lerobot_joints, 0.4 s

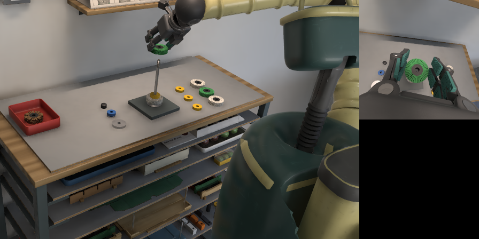R joints 139 24 74 114 -93 -75 91, 675 68 254, 71 0 -71, 0 -100 0, 55. Torso joints 455. Camera -475 659 756, 73 -45 -52, -46 -88 12
{"j1.pos": 138.5, "j2.pos": 23.5, "j3.pos": 73.9, "j4.pos": 114.4, "j5.pos": -93.3, "j6.pos": -75.2, "j7.pos": 90.9, "grip.pos": 49, "t1.pos": 454.7}

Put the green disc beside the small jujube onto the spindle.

{"j1.pos": 138.2, "j2.pos": 23.8, "j3.pos": 72.7, "j4.pos": 115.8, "j5.pos": -94.5, "j6.pos": -74.4, "j7.pos": 92.2, "grip.pos": 42, "t1.pos": 454.7}
